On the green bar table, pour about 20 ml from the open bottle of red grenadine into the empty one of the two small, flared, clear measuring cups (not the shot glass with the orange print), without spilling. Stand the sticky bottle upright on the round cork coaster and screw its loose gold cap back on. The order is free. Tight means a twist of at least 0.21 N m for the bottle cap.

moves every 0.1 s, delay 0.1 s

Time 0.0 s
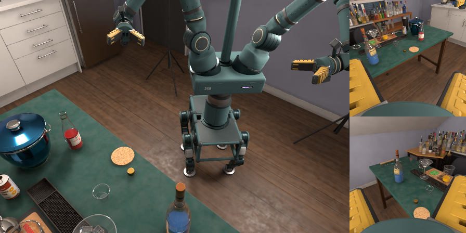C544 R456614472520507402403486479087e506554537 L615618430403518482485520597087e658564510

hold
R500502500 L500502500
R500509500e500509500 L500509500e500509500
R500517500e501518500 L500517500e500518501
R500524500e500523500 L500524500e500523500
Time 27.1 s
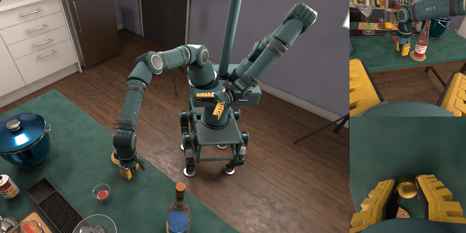C544 R459712389499600500457500410022e477636467 L533664432413517454453500588087e624593484

hold
hold
hold
hold
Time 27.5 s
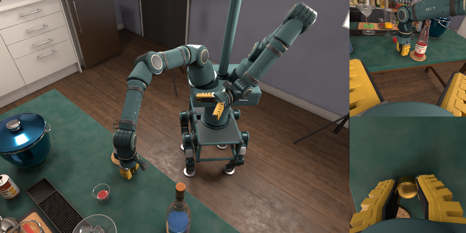C544 R459712389500600500457500410022e477636467 L533664432413517454453500588087e624593484

R500493500
R500482500500499500500 L498501499
R501467501500495500500 L489505499
R502457502500491500500 L477510498500501499500
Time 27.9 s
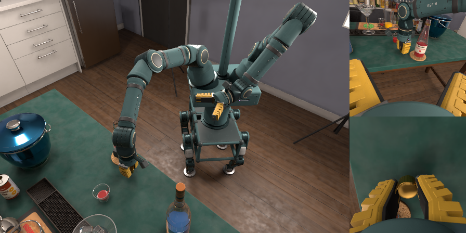C544 R459707389499600500458500409022e477635468 L532664432413517454453500588087e624593484

R502451502500487500500 L466515496501501498500
R502450502501485500500 L460518495
R503449502501484500500 L457519496501500499500
R503447502500484499500 L455520496501501499500
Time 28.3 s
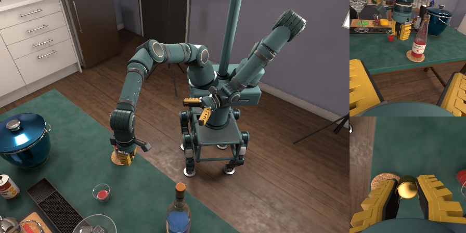C544 R460687390499600500476500403022e478626472 L518671430413519455454500589087e613598479

R502448502500485499500 L457519496
R502448503501485500500 L456520495500500498500
R500451506501484500500 L457519495501500498500
R496453511500484500500 L456519496501501498500
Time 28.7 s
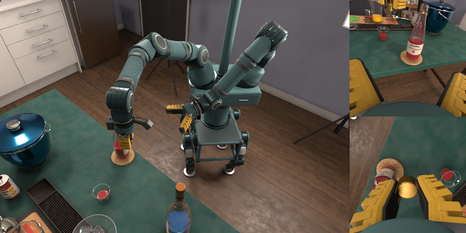C544 R461664391500600500499500400022e481620473 L499679429413522456455500589087e597607474

R488465521500485500500 L457519496
R480478531501486500500e492478527 L456520495500501499500
R475490536501486500500 L456519493
R477497534500488499500 L459516491501500499500
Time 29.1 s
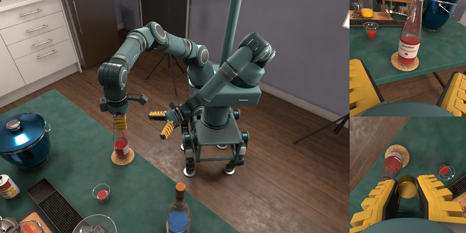C544 R455651401499600500521500402022e480612481 L480687427412523458456500590087e582618473

R482504526500491499500 L462514488500499500500
R487510518500494500500 L464512485499497501500
R495515507 L467511482499496502500
R499515502 L468509481499496503500
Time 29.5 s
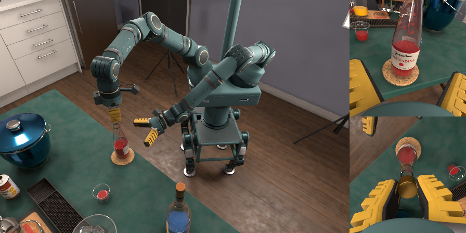C544 R448654411500600500533500405022e475607491 L464693421413523456454500589087e570631473

R500510500 L471507483499497503500
L476506485499498502500
R500500500 L481503487499498501500
L483503489499498501500
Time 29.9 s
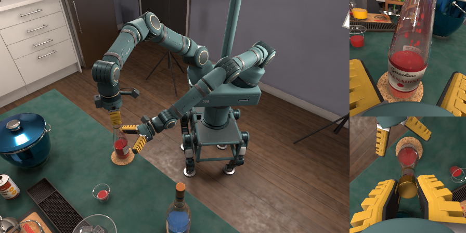C544 R448657411500600500533500405022e475607492 L453696414414520452451500587087e561646475

L484502491499498502500
L486502491
L492501493
L498501497500499500500
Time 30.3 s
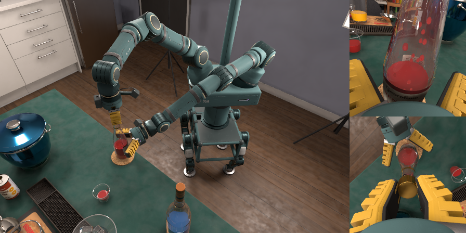C544 R448657411500600500533500405022e475607492 L446697411415518450450500586087e555660478

hold
L500499500500500500460
L500500500500500500460
L500500500500500500460
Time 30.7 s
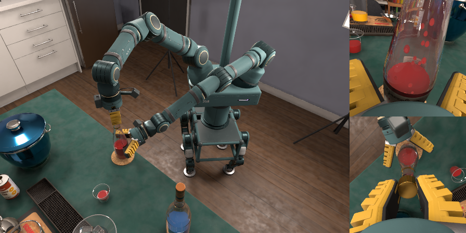C544 R448657411500600500532500405022e475607492 L446697410415518450449500586087e555662479

hold
L500500500500500500460
L500500500500500500460
L500501500500500500490
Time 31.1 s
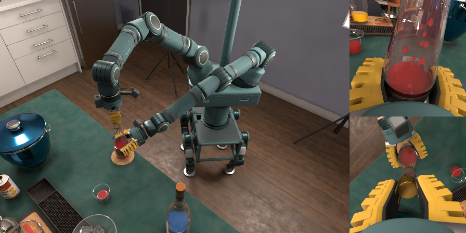C544 R448657411500600500532500405022e475607492 L446697410415518450449500586055e555662479

L500501500500500500490
L500500500500500500490
hold
hold
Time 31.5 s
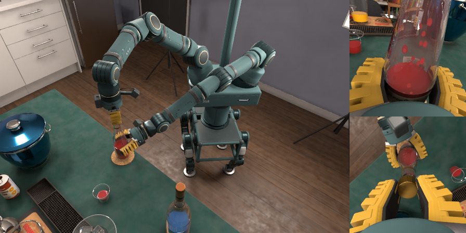C544 R448657411500600500533500405022e475607492 L446697410415518450449500586055e555662479

hold
hold
hold
hold
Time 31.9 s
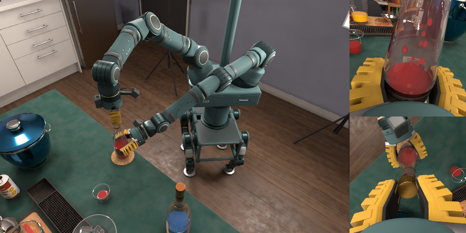C544 R448657411500600500533500405022e475607492 L446697410415518450449501586055e555662479

R500501499
R498503499
R497504498
R498505499
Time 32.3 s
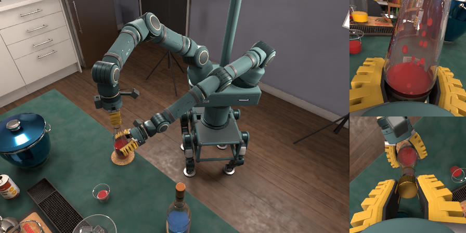C544 R448658411500600500532500405022e474607492 L446697410415518450449500586055e555662479

R500505500
R500505500
R500505500
R500506500
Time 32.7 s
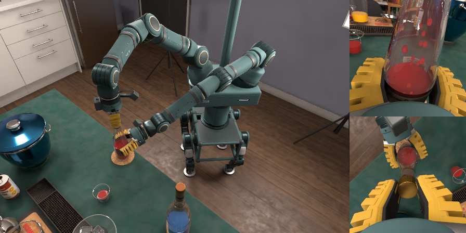C544 R447660411500600500533500405022e474608491 L446697410415518450449501586055e555662479

R500505500
R500507500
R500509500 L500500500
R500500500
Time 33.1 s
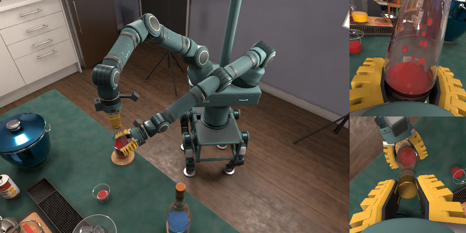C544 R448661411500600499533500405022e474608491 L446697410415517450449500586055e555662479

hold
hold
L500501500
hold
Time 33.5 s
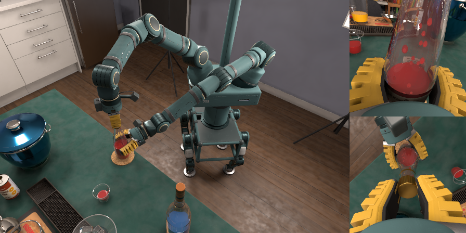C544 R448661411500600500533500405022e474608491 L446697410415518450449501586055e555662479

hold
hold
hold
R501500500
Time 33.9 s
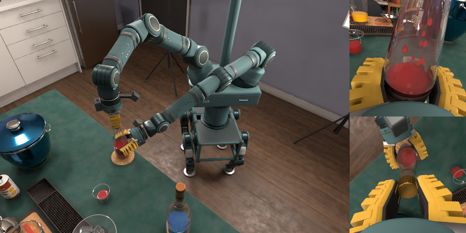C544 R448661411500600500533500405022e474608491 L446697410415518450449500586055e555662479

R501501500
R501503500
R500505500
R499506500
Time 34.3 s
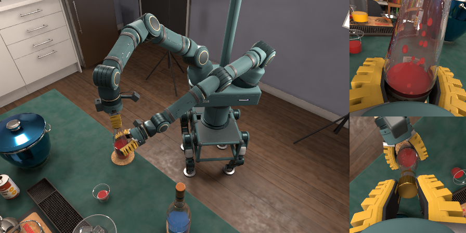C544 R448661411500600500533500405022e474608492 L446697410415518450449501586055e555662479

R499505500
R500505500
R500505500
R500505500
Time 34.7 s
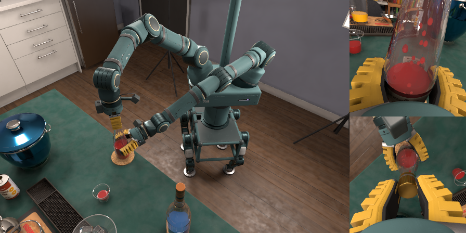C544 R448663411500600500532500405022e473608492 L446697410415518450449500586055e555662479

R500506500
hold
hold
hold
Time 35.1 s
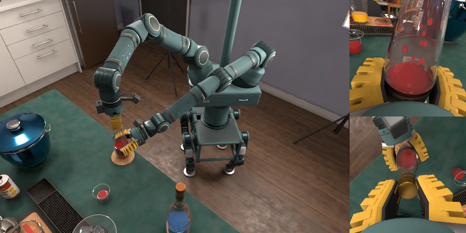C544 R448663411499600499533500405022e473608492 L446697410415517450449500586055e555662479

hold
hold
R499506499
R499508500
